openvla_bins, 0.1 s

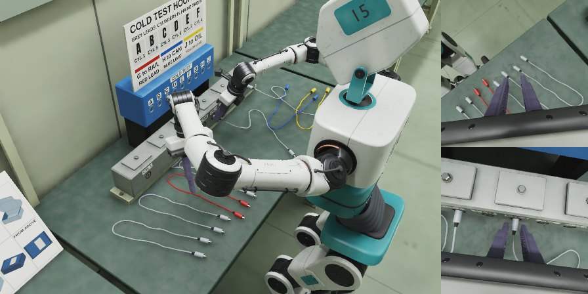R -5 -124 1634, -34 52 78, 56 -56 62, 27. L -65 115 1204, 15 91 38, -90 28 -33, 27. Base. Camera 1103, 1 -73 -68

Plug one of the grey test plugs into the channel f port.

135 123 118 128 123 123 55 128 128 128 128 128 128 54 128 128 128
